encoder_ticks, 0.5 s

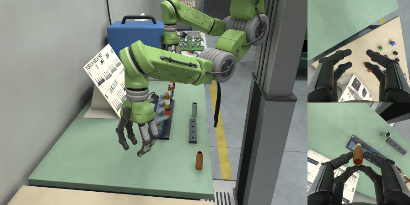R joints -10 -58 80 93 117 152 2, 329 -149 244, 2 2 -100, -57 82 0, 20, tips 19 -19 146, 18 18 146, -18 6 145, -18 -5 145. L joints 44 -18 63 67 127 137 54, 370 485 201, 4 7 -100, -86 50 0, 34, tips 18 25 147, 18 -25 146, -18 -25 146, -18 25 146. Torso joints 841. Base. Camera 230 1089 652, 13 -88 -45, -99 -13 -3
1930,1392,2964,3103,3382,3777,2072,20,19,-19,146,18,18,146,-18,6,145,-18,-5,145,2550,1841,2759,2815,3497,3603,2660,34,18,25,147,18,-25,146,-18,-25,146,-18,25,146,841,0,0,2048

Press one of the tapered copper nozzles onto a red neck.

1937,1419,2906,3127,3416,3746,2096,5,19,-9,142,15,4,141,-18,-7,139,-18,6,140,2550,1841,2759,2816,3497,3603,2659,34,18,25,147,18,-25,146,-18,-24,146,-18,24,146,841,0,0,2048
